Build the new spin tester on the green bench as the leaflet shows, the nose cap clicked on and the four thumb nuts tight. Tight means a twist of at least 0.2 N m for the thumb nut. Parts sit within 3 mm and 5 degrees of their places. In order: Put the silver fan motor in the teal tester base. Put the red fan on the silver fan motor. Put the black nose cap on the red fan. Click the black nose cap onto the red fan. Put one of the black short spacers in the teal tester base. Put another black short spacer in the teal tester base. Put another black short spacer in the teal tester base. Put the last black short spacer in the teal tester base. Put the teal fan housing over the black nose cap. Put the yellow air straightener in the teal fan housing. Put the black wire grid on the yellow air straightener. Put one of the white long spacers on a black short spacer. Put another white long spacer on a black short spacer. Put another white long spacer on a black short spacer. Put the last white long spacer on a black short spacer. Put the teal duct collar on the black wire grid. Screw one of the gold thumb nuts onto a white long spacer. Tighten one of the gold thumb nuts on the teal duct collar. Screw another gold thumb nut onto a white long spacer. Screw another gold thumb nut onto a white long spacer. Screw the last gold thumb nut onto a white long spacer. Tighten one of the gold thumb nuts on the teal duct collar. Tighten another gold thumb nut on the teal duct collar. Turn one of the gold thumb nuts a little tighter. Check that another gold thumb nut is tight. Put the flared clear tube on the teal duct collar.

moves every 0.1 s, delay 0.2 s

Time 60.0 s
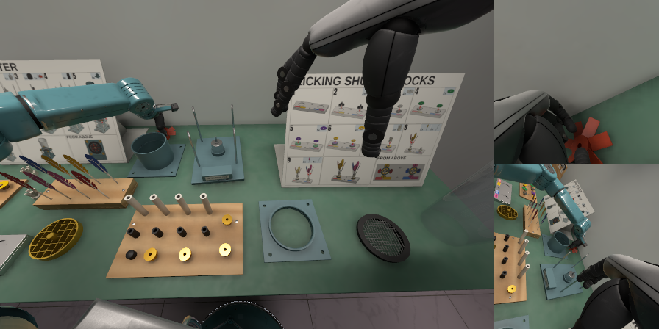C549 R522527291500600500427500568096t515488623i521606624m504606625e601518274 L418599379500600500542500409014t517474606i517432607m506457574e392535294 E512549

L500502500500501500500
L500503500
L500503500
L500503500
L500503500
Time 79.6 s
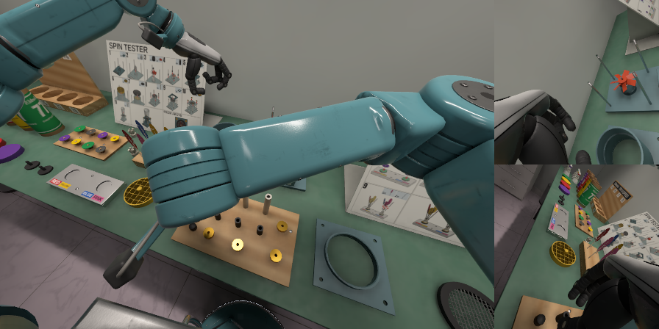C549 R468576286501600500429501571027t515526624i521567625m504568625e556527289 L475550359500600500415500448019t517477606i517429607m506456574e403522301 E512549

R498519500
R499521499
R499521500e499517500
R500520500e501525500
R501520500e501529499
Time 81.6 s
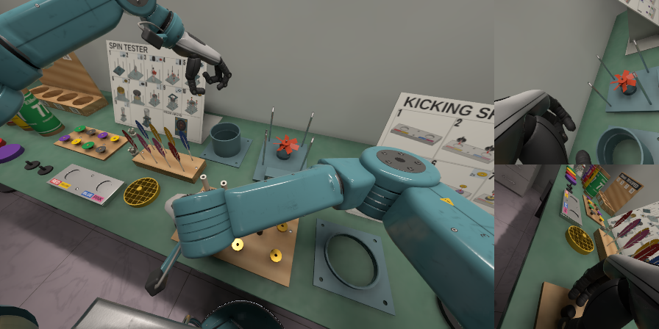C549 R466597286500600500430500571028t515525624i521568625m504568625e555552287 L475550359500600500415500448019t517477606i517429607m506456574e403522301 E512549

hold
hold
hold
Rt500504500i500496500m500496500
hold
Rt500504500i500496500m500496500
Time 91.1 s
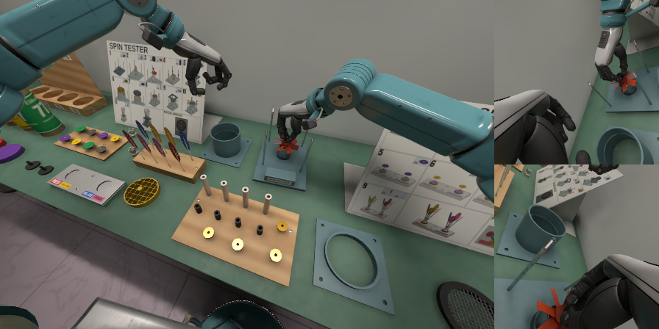C549 R530579349502600504445498583009t516534624i521557625m504559625e596540279 L475551359500600500415500448019t517477606i517429607m506456574e403522301 E512549

R500502500
R500503500
R500503500
hold
hold
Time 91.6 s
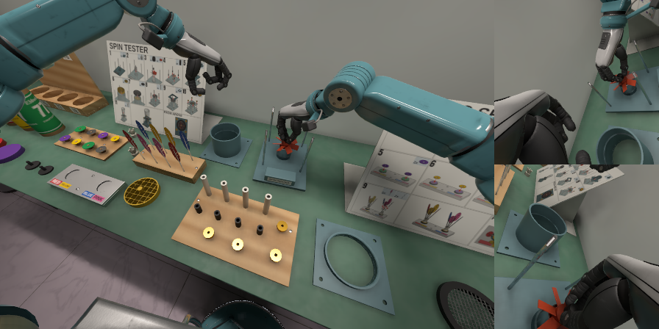C549 R530580349502600504445498583009t516534624i521557625m504559625e597541279 L475551359500600500415500448019t517477606i517429607m506456574e403522301 E512549

hold
R500501500
hold
R500502500
R500502500
R500503500
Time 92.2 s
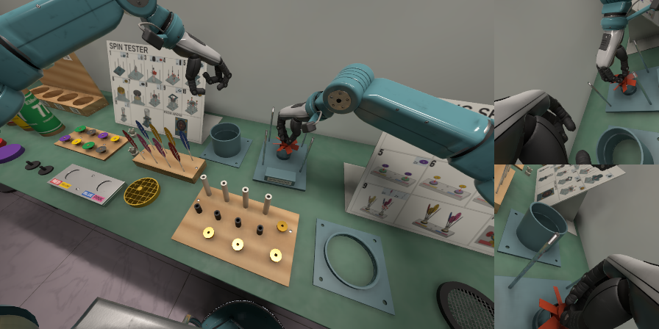C549 R530581349502600504445498583009t516534624i521557625m504559625e597541279 L475551359500600500415500448019t517477606i517429607m506456574e403522301 E512549

hold
R500502500
R500503500t499510497
Rt500511496
Rt500513496i500494498m500494498
Rt500514495i499493497m500493497
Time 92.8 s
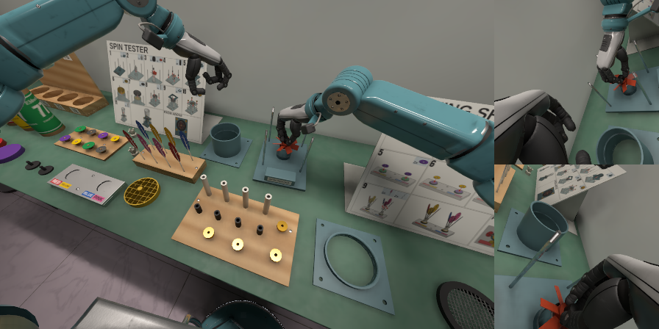C549 R530582349501600504445497583009t516534624i521557625m504558625e597542279 L475551359500600500415500448019t517477606i517429607m506456574e403522301 E512549

Rt500515495
hold
Rt501523490i499487495m501490495
Rt503533484i499481491m501486493
Rt503533484i499480491
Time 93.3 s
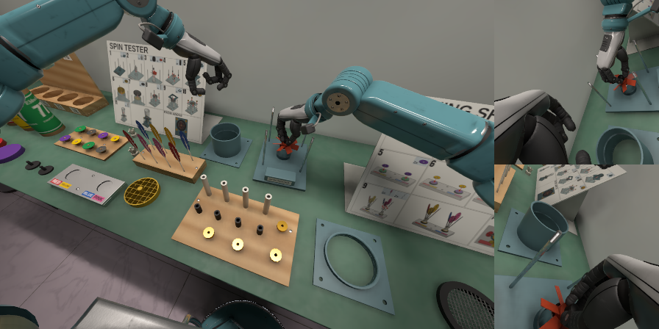C549 R530582349501600504445497583008t516534624i521556625m504558625e597542279 L475551359500600500415500448019t517477606i517429607m506456574e403522301 E512549

Ri498483492m501485493
Ri497488494m501484492
R500503501t499525488i497492496m502480490
R500504501
R500505500i498491495m501479490
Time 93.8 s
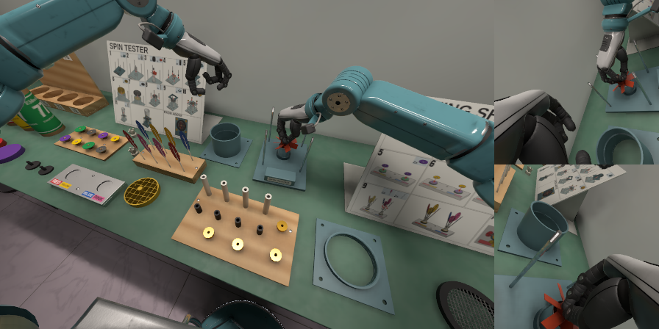C549 R530582349502600504445497583000t518542622i523544620m503562626e597542279 L475551359500600500415500448019t517477606i517429607m506456574e403522301 E512549

R500506500
R500507499t505524488m494476489
Rm496473487
R501507500499500499500
hold
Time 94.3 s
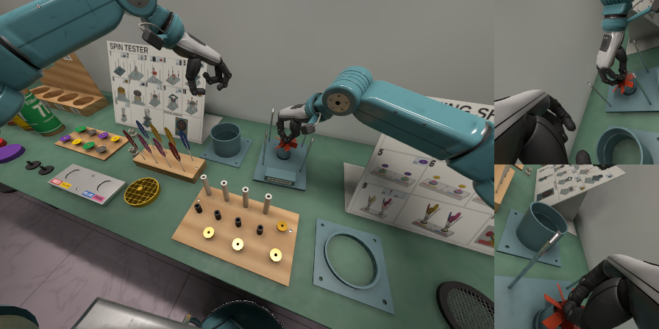C549 R530582349501600505445497583000t514541622i521542620m508565627e597542279 L475551359500600500415500448019t517477606i517429607m506456574e403522301 E512549

hold
hold
hold
R500503500t503514494i499495497m502486494
R499500499t500501500i500499500m500498500
R499498499t500499500i500501500m500501500e500495501
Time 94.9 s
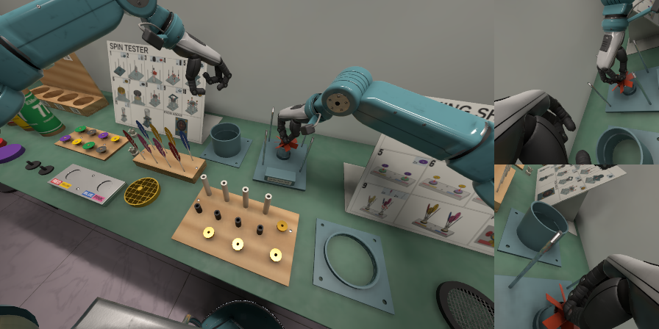C549 R530582349502600505445497583000t515541622i521542620m502562626e597542279 L475551359500600500415500448019t517477606i517429607m506456574e403522302 E512549

R499497499t500499500i500502500m500502500
R499495500t500498500i500503500m500501499
R499494500t500497500i501503500m500501499
R499493500t500490501i501514503m501506499
R500493500t501488502i502520505m502508499
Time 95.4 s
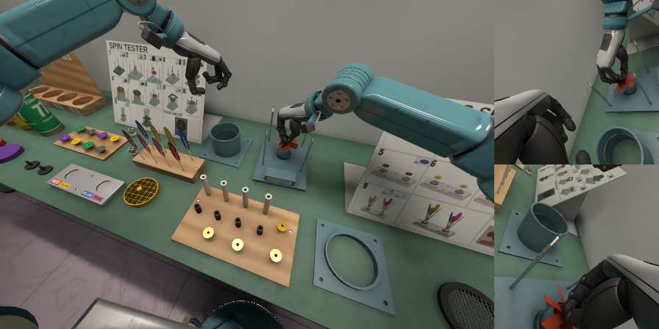C549 R529580348502600504445498583001t515539622i521544620m501566627e596540279 L475550359500600500415500448019t517477606i517429607m506456574e403522301 E512549

R500493500i500518504m502505499
R501494500t500494501i499511502m502499500
R501496500
R501497501t500498500i499503500
R500498501i500502500m500499500
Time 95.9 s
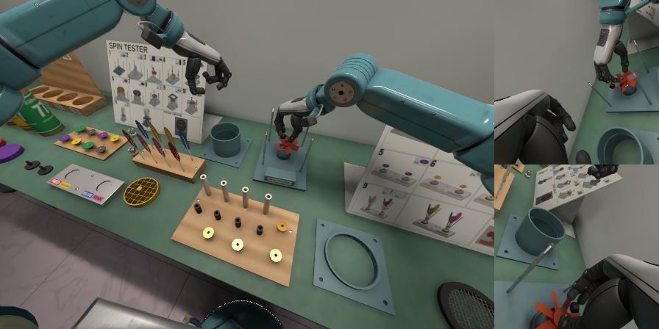C549 R529577348502600504445498583028t515526624i522566625m503572625e596538279 L475550359500600500415500448019t517477606i517429607m506456574e403522301 E512549

hold
hold
hold
hold
hold
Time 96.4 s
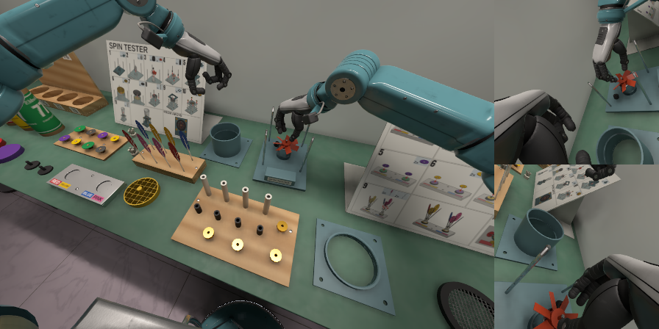C549 R529576348502600504445498583030t515525624i521569625m504570626e596538279 L475550359500600500415500448019t517477606i517429607m506456574e403522301 E512549

hold
hold
hold
hold
hold
